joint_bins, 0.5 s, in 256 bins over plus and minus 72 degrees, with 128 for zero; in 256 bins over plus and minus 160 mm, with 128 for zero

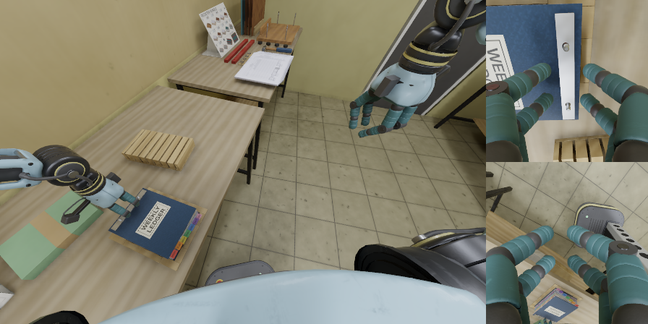R joints -15 102 42 117 -67 107 27, 358 -349 315, 0 0 -100, -99 -17 0, 12, tips 18 -21 131, 19 8 131, -19 8 131, -19 -21 131. L joints -31 132 4 124 -72 45 98, 377 315 83, 0 0 -100, 54 84 0, 31, tips 18 23 131, 19 -24 131, -19 -23 131, -19 23 131. Torso joints 730. Base. Camera 126 -13 571, 58 -10 -80, -18 -98 0

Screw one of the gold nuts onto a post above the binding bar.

128 128 128 128 128 128 128 29 128 128 128 128 128 128 128 128 128 128 128 128 160 121 115 134 136 145 117 70 128 128 128 128 128 128 128 128 128 128 128 128 128 128 128 128
